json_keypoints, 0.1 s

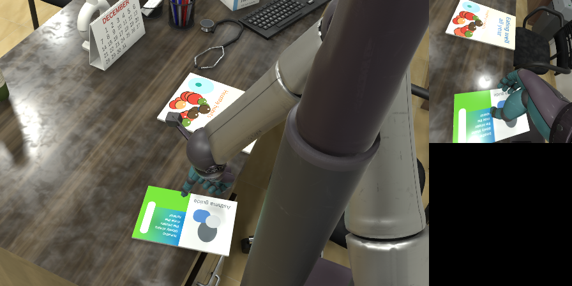R 289 377 73, -21 32 -93, 91 -29 -31, 46, tips 15 16 124, 21 78 126, 4 78 125, -12 78 122, -27 79 109. Camera -246 160 896, 62 21 -76, 41 -91 8
{"arm": {"points": [314.7, 339.1, 183.6, 259.3, 386.7, 82.8, 319.4, 367.3, 62.5], "thumb": [15.3, 16.3, 124.5], "index": [21.0, 77.8, 125.7], "middle": [4.1, 77.7, 125.4], "ring": [-12.4, 78.1, 121.8], "little": [-27.3, 78.7, 109.4]}}

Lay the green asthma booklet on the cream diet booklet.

{"arm": {"points": [329.4, 252.9, 154.5, 261.1, 326.8, 81.0, 310.0, 302.7, 41.9], "thumb": [15.3, 14.7, 124.4], "index": [21.0, 76.4, 125.7], "middle": [4.1, 76.2, 125.5], "ring": [-12.4, 76.1, 121.8], "little": [-27.1, 77.7, 109.1]}}
